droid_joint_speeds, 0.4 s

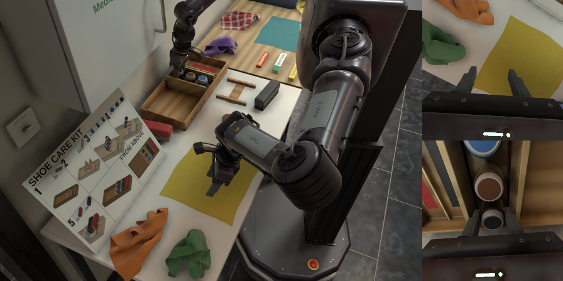R joints 78 43 -116 70 -47 -5 138, 558 -333 817, 17 -5 -98, 30 95 0, 43. L joints 76 75 -115 130 -45 -43 -44, 353 264 894, 34 4 -94, 10 -99 0, 59. Torso joints 821. Base. Camera 280 893 1781, 8 -67 -74, -99 -12 0

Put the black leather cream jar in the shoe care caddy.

[-0.04, -0.02, 0.00, -0.03, 0.03, 0.00, -0.01, 0.64, 0.00, 0.00, 0.00, 0.00, 0.00, 0.00, 0.00, 0.46, 0.000, 0.000, 0.000, 0.000]
